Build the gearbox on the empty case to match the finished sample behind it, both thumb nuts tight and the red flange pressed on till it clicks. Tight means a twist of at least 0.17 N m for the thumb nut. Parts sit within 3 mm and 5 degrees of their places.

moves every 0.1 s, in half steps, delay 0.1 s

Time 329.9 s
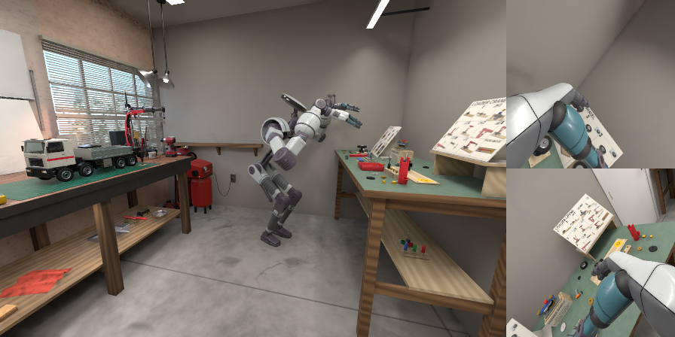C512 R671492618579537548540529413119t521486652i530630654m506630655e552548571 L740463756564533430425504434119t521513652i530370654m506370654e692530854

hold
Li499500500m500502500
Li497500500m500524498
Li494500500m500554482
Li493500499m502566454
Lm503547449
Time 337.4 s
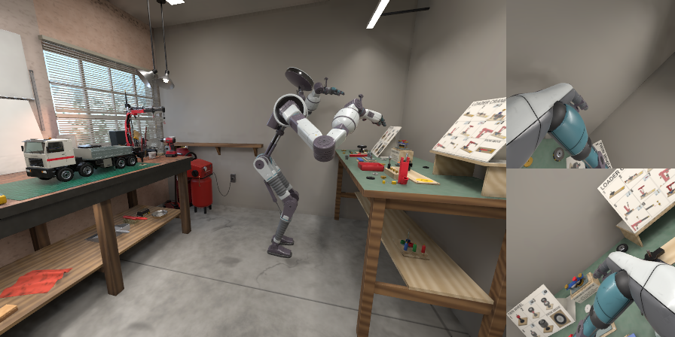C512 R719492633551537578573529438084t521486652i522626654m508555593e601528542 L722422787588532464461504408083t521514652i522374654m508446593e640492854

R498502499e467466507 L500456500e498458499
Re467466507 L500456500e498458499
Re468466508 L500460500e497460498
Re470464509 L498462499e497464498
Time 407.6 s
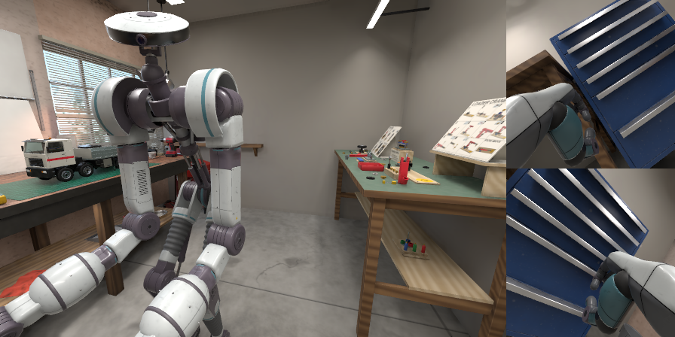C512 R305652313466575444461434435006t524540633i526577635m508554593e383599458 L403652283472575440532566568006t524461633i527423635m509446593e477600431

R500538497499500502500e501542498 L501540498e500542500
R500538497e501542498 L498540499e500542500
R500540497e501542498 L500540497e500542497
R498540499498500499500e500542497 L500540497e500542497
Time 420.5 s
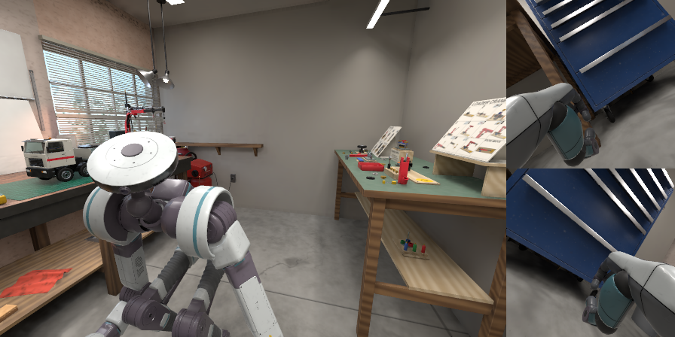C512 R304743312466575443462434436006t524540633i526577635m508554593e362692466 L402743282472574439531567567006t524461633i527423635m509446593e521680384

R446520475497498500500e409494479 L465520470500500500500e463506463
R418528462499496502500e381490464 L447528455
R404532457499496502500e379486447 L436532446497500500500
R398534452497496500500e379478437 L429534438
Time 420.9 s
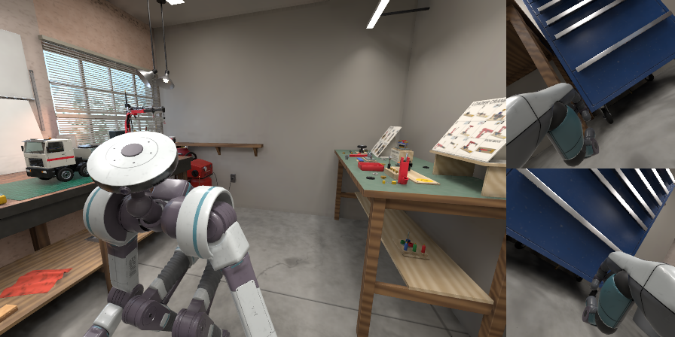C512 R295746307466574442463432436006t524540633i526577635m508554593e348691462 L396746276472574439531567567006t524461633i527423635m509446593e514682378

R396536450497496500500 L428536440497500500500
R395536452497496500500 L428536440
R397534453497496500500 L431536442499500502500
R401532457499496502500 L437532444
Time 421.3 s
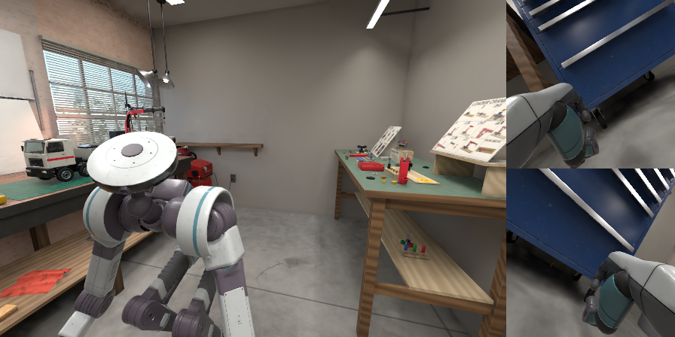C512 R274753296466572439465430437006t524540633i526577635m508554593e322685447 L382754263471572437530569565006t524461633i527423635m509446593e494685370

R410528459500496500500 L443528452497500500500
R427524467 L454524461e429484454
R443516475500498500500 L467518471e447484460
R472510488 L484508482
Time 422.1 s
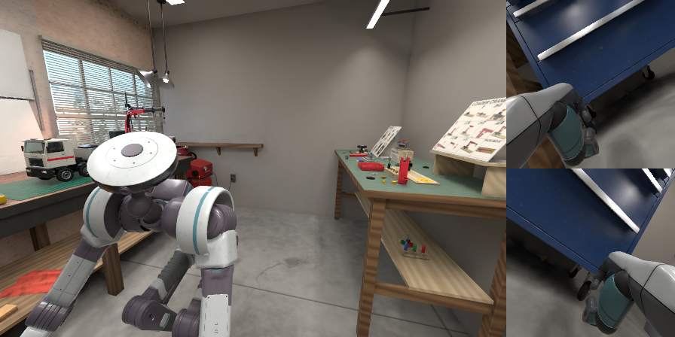C512 R252761286468570436468429437006t524540633i526577635m508554593e304674424 L367761251471571436530571564006t524461633i527423635m509446593e472682358

hold
R502500501
hold
hold
hold
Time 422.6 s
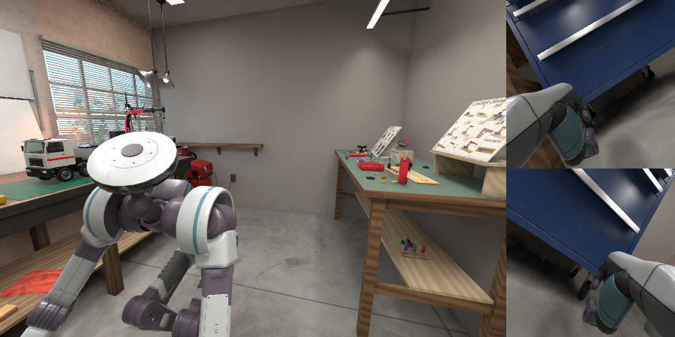C512 R252761286468570437468429437006t524540633i526577635m508554593e304674424 L367761251471571436530570564006t524461633i527423635m509446593e472682358

R510492526505500497500 L507492526504500498500
R519482553509500495500 L516482554508500496500
R527474575513500493500e527526624 L525474574512500494500
R530468578515500491500e562538618 L527468578515500494500e578516557
R531476563511498493500e580542589 L527476562512500494500e564508541
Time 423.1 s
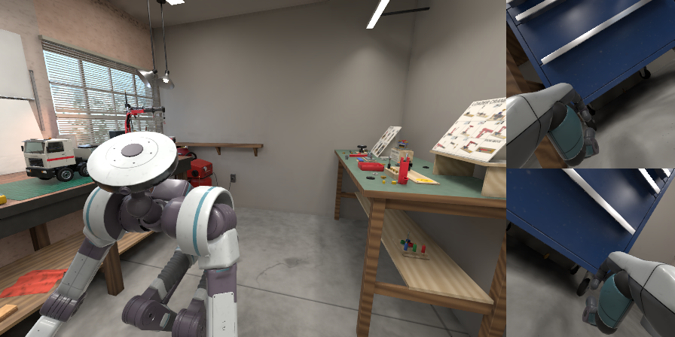C512 R255758295470575441466434433006t524540633i526577635m508554593e306677439 L370758260473575440532566568006t524461633i527423635m509446593e481685365

R526480538505498497500e573534550 L524482537507500498500e544502522
R522488520504498498500e546520526 L523490519504500498500e531498512
R522488515e514504527 L522492515504498498500e529498508
R522484515503498500500e471484533 L520490516504498498500
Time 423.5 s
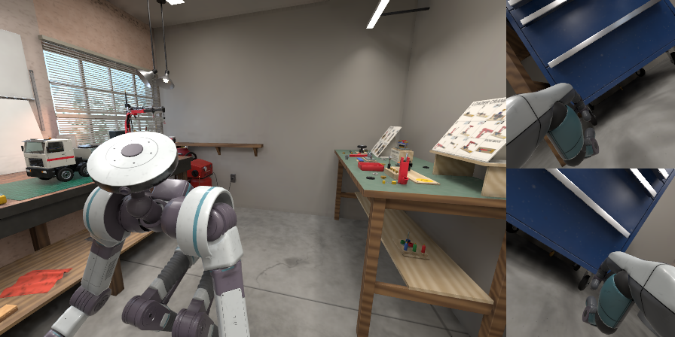C512 R261754305474580446464440429006t524540633i526577635m508554593e321684452 L376754270475580445533561572006t524461633i527423635m509446593e492686372

R522488517506498499500e446470536 L522490517
R522488517e444466532 L522490517504500498500
R543484514505496497500e451468533 L541484512504498498500
R574474510507494498500e447462534 L572476509507496498500
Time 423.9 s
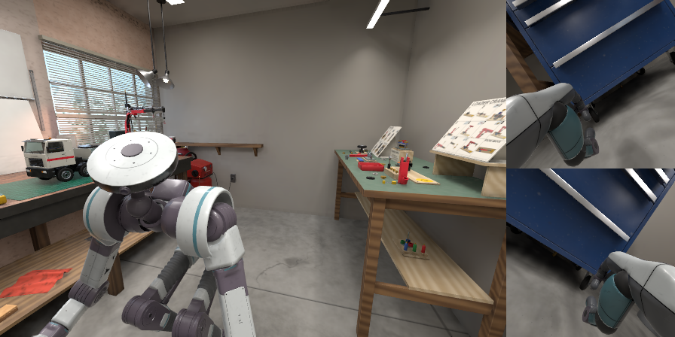C512 R265751308474581448464442427006t524540633i526577635m508554593e312679459 L380752273476581447533558574006t524461633i527423635m509446593e498685373

R597464506507492498500e443460529 L599470505507494498500
R605464507508490496500 L604468501507494498500
R604466504508490496500 L604468498505494497500e589464507
R604466501508490496500 L605470497505494497500e587458503
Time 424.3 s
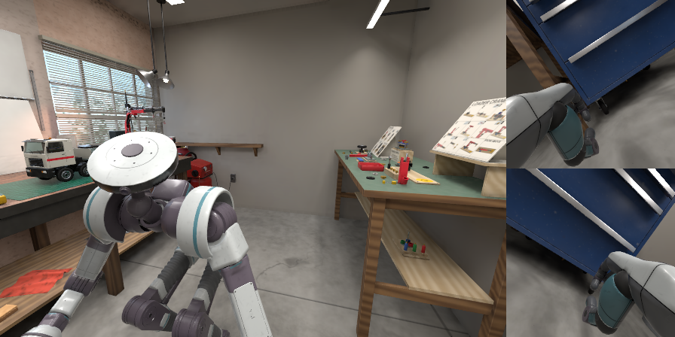C512 R283745310478584450467446423006t524540633i526577635m508554593e302672465 L398746275479584450532554578006t524461633i527423635m509446593e515680375

R605464500507490495500 L603470496504494498500e586454502
R602464500507490495500 L605470497507492498500e584450503
R597466501507492498500 L605470497507492498500e583446502
R591468498507492498500 L605468497507494498500e583442502
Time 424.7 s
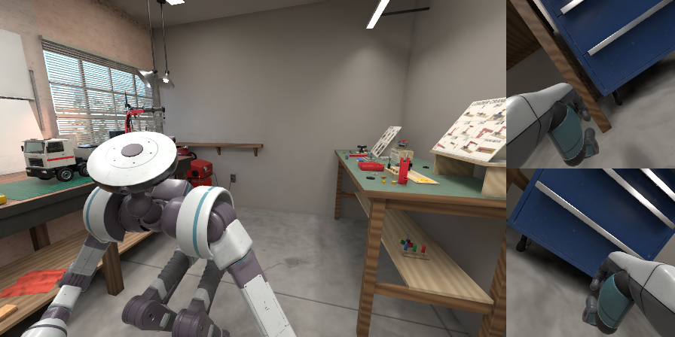C512 R305738311484587453471451418006t524540633i526577635m508554593e297668465 L419740275483586452529551581006t524461633i527423635m509446593e532671376

R577474500505494497500 L598472499505494497500e576442504
R558480501504494498500 L591474498505494497500e564446503
R537488502 L574478497504496498500e553452501
L557484499504496498500e542462502
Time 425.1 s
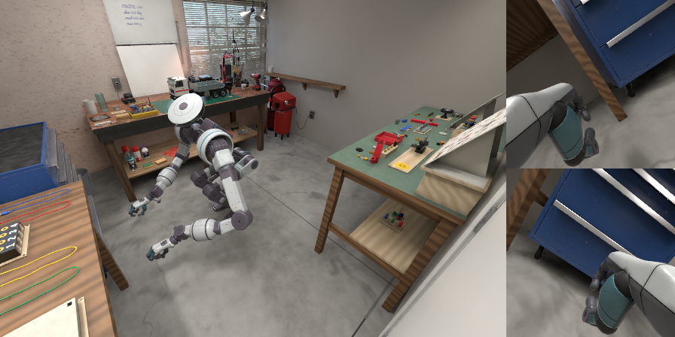C534 R263822558464589472430454445006t524540633i526577635m508554593e330758697 L339824460463588471570547554006t524461633i527423635m509446593e486749481

L527490478e521476487
L513496491
L504500498500500500500
L500500500
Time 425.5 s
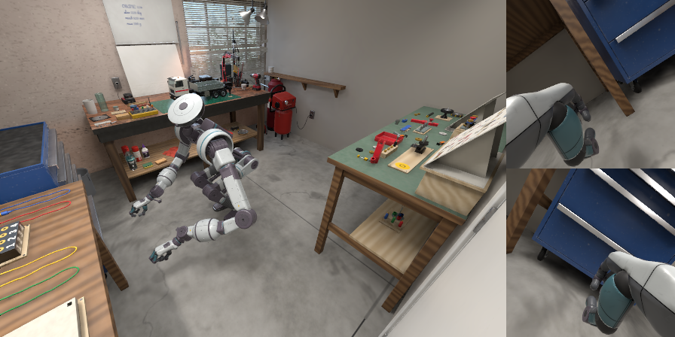C534 R264821557464589472430454445006t524540633i526577635m508554593e330758697 L346822455465589471570545556006t524461633i527423635m509446593e491744478

R500500498
R500498498 L500498500
R500494500e510502499 L500494502e505506512
R500486500e524504497 L500488500e509508525
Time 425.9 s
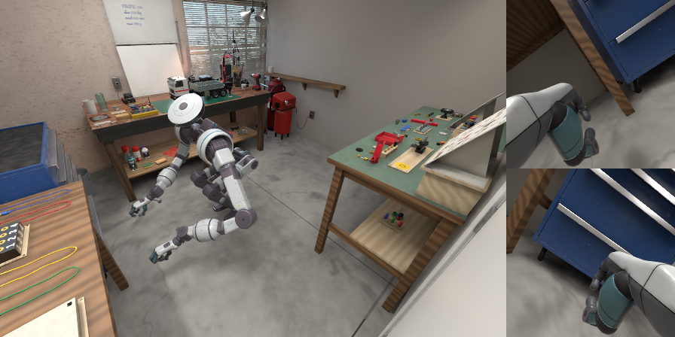C534 R264821557464589472430454445006t524540633i526577635m508554593e329758697 L346821455465589471570545556006t524461633i527423635m509446593e491744478

R502480500e532502496 L500480500e510506531
R500472500e530494496 L500472498e510498531
R500466500e526486496 L500466500e508492529
R500458498e526480494 L500458500e508484529
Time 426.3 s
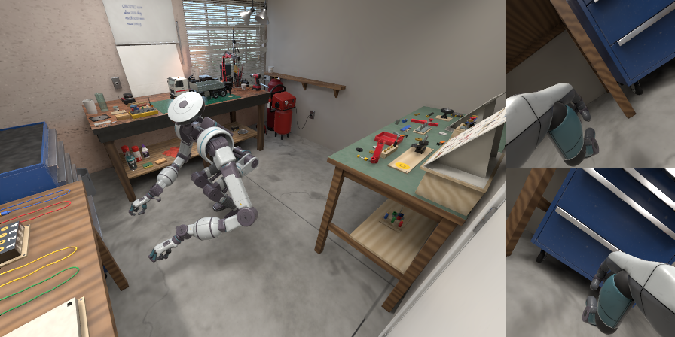C534 R264816557464589472430454445006t524540633i526577635m508554593e335758696 L346817455465589472570545556006t524461633i527423635m509446593e493744483

R500452498e526476496 L498452500e508480529
R498444500e524470495 L498444500e506476526
R498444500e522468495 L500444500e507472524
R498448500e520466495 L500448500e505470524
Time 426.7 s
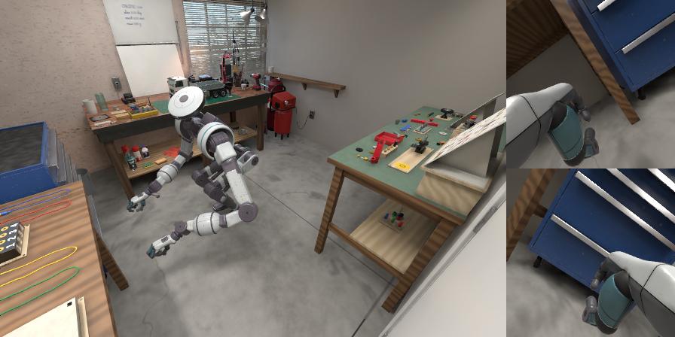C534 R264806557464589471430454445006t524540633i526577635m508554593e339753695 L345806455465589472570545556006t524461633i527423635m509446593e495740489

R500454498e518464495 L498454498e503470522
R500456498e516464493 L500458500e501468520
R500456500e516462495 L500456500e501466520
R500456500e516460495 L500454500e501466520
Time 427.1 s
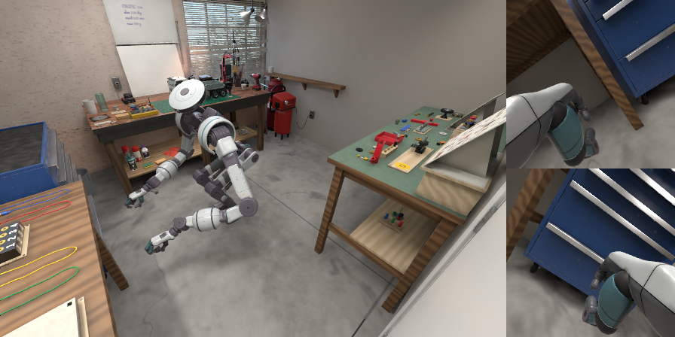C534 R264795557464589472430454445006t524540633i526577635m508554593e344743694 L345795455465589472570545556006t524461633i527423635m509446593e495732494

R500454500e516460495 L498452498498500502500e501464520
R500456498498500500500e516460493 L500458500e499464520
R498454500e516458493 L500456500e499464520
R498452500e514458495 L498452500e499462518
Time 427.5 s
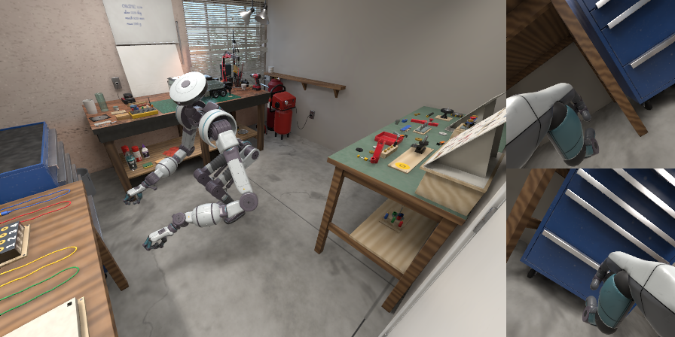C534 R264785556464589471430454445006t524540633i526577635m508554593e347735692 L345786455464589471569546555006t524461633i527423635m509446593e495724498

R500454500e512458495 L498452500e497462518
R502458500e514458493 L500458500e497462518
R500456500e514458493 L500458500e499462518
R500456500e512458493 L500456500e499462516
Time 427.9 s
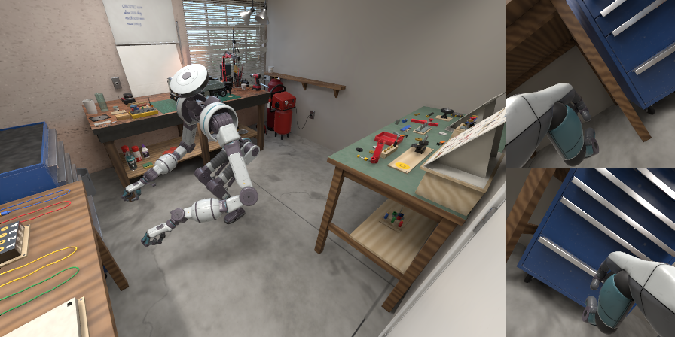C534 R264777557464589471430454445006t524540633i526577635m508554593e349729692 L345778455464589471569546555006t524461633i527423635m509446593e495718501

R500458500e510460495 L500456500e499462516
R500460500e510460495 L500458500e497464516
R500454500e510460495 L500456500e499464514
R500456500e510460495 L500458500e499462512
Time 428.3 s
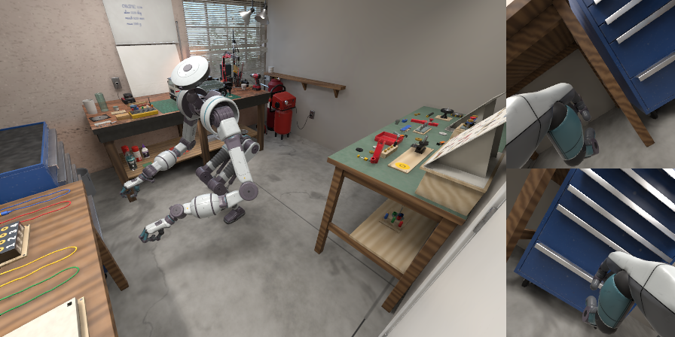C534 R264767556464589471430454445006t524540633i526577635m508554593e352718690 L345768455464589471569546555006t524461633i527423635m509446593e495709505

R500458500e510460495 L500458500e497462512
R500460500e510460495 L500460500e497464514
R500456500e508460495 L500456500e499464514
R500456500e508462495 L500456500e497464512
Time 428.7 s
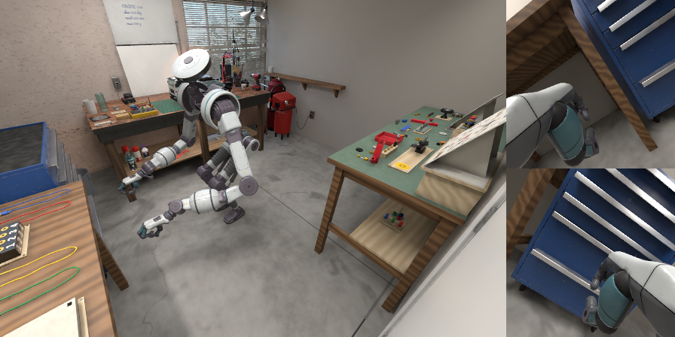C534 R264760557464589471430454445006t524540633i526577635m508554593e353712689 L345760455464589471569546555006t524461633i527423635m509446593e494703506

R500460500e508462495 L500458500e497464512
R500460500e508462495 L500460500e497464512
R500456500e508462495 L500456500e497464512
R500454500e508462495 L500454500e499464510
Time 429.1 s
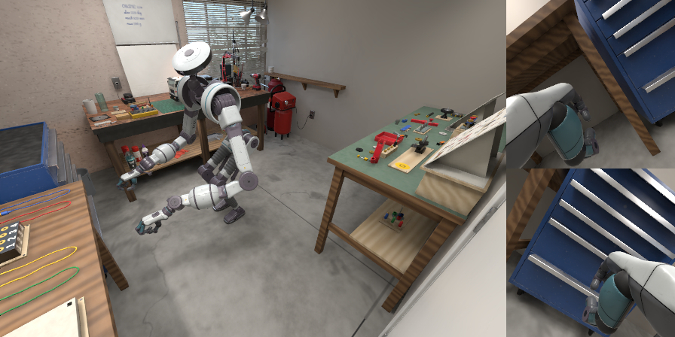C534 R264751556464589471430454445006t524540633i526577635m508554593e355704688 L345751455464589471569546555006t524461633i527423635m509446593e494696509

R500456500e506462496 L500456502e499464510
R500458500e506462496 L500458500e497466510
R500458500e508464495 L500458500e497466512
R500458500e508464495 L500456500e497466510
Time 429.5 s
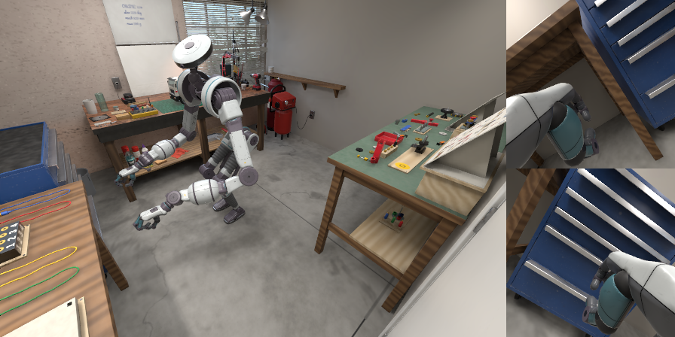C534 R264741557464589471430454445006t524540633i526577635m508554593e357694687 L345741455464589471569546555006t524461633i527423635m509446593e494687512

R500456500e508464495 L500458500e497466510
R500458500e508464495 L500460500e497466512
R500458500e508462495 L500458500e497466512
R500456500e508462495 L500456500e497466514
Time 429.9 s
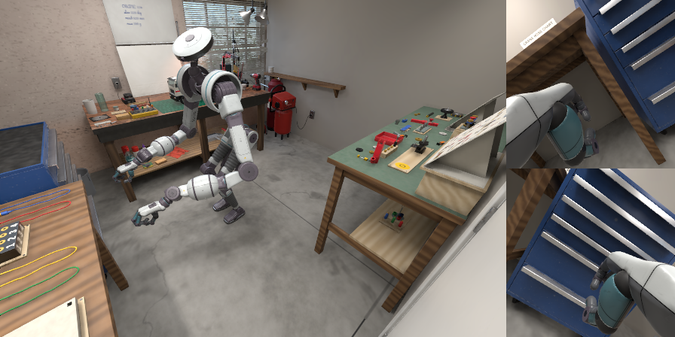C534 R264733556464589471430454445006t524540633i526577635m508554593e359689687 L345734455464589471569546555006t524461633i527423635m509446593e493681513

R500456500e510462493 L500456500e497466514
R500458500e513464491 L502460502502500498500e495466518
R502466500e515464491 L500466500e495468520
R502474500e515466489 L500472500e493472520
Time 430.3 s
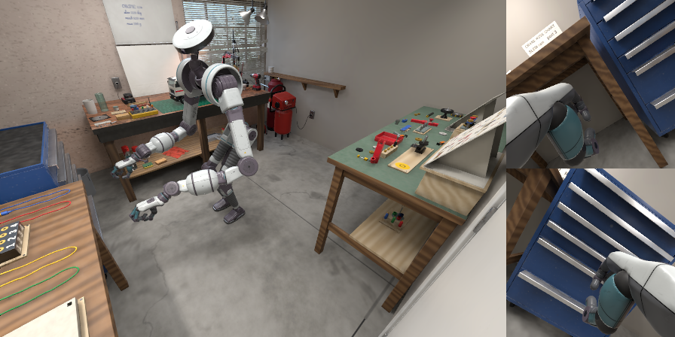C534 R264724557464589471430454445006t524540633i526577635m508554593e361681685 L345725455465589472570545556006t524461633i527423635m509446593e493674516

R502482502502500500500e515478491 L502482502e495480520
R502488502e513488491 L502488502e497492518
Re510498495 L502496502e497502516
hold
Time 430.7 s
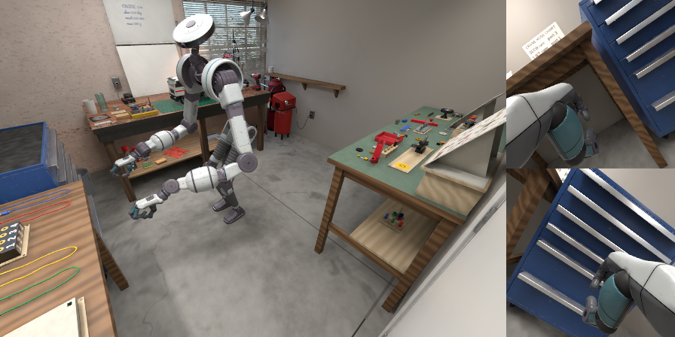C534 R264722557464589472430454445006t524540633i526577635m508554593e364676683 L346722455465589472570545556006t524461633i527423635m509446593e492670521

hold
hold
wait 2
R498490498e508500493 L498492498e495500510
R496476498e517492485 L496476498e491496523
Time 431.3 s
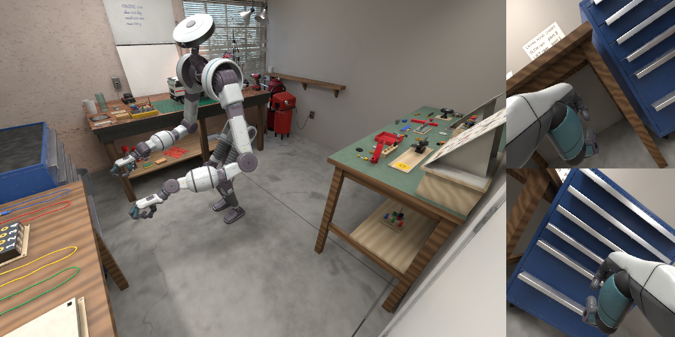C534 R264721557464589472430454445006t524540633i526577635m508554593e364676683 L346722455465589472570545556006t524461633i527423635m509446593e492670521

R496458496e521476479 L494458496498500502500e486484531
R494442496498500500500e519464479 L494442496e486470531
R496432496e519458481 L496432496e486464527
R496442498e515456485 L498440498e489462523
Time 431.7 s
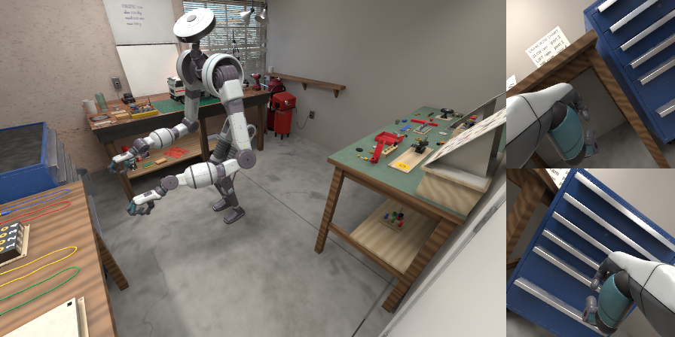C534 R263712556464589471431454445006t524540633i526577635m508554593e368672680 L344712454464589471569546555006t524461633i527423635m509446593e489667526

R498448498500500502500e513456487 L498446498e489460519
R498452498e513456489 L498454500e491458519
R498452500e513454489 L498452500500500502500e491458517
R500456500e513454489 L498456500e491456517
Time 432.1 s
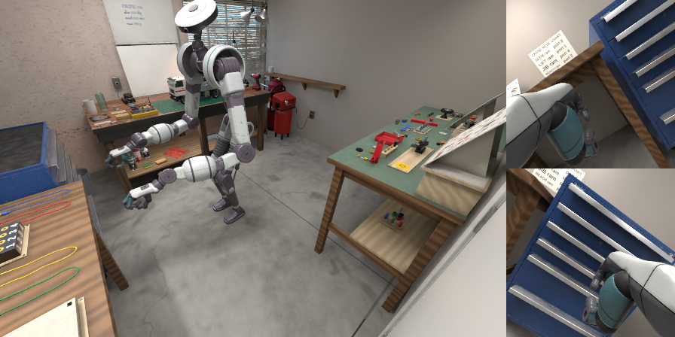C534 R263700556463588470431453445006t524540633i526577635m508554593e370663677 L344701454464589471569546555006t524461633i527423635m509446593e487659531

R502458500e513452489 L500458500e491456519
R502462502e515452489 L502460500e489456521
R504470504e519452487 L506472504500498498500e490456525
R510490507502500498500e521460487 L507492508500498496500e490464527
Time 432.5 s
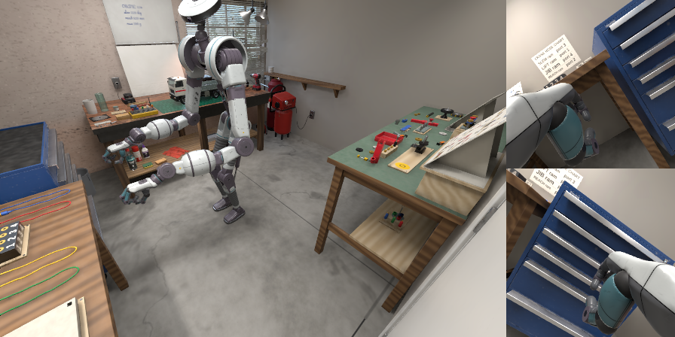C534 R263692556463588470431453445006t524540633i526577635m508554593e373653675 L344692454463588471569547555006t524461633i527423635m509446593e485650534

R512510507502500496500e519480491 L509508509502500496500e495484524
L508514506
R502508502
hold
